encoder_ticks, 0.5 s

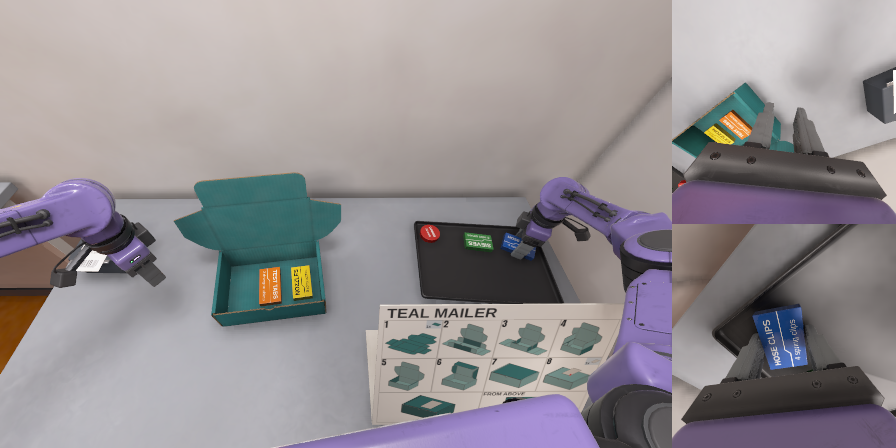R joints 76 58 61 42 -44 -69 -55, 501 -608 19, 0 0 -100, -79 61 0, 59. L joints 129 62 37 112 -57 -81 16, 463 317 197, 0 0 -100, 73 69 0, 30. Torso joints 830. Base. Head -9 53. Camera 123 -12 739, 60 -9 -80, -16 -99 0
2916,2703,2745,2525,1551,1267,1422,59,3513,2752,2474,3318,1405,1130,2230,30,830,0,0,2048,1946,2650

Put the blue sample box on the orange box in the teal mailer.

2988,2762,2750,2616,1498,1222,1484,43,3515,2754,2474,3320,1404,1129,2230,30,829,0,0,2048,1946,2650
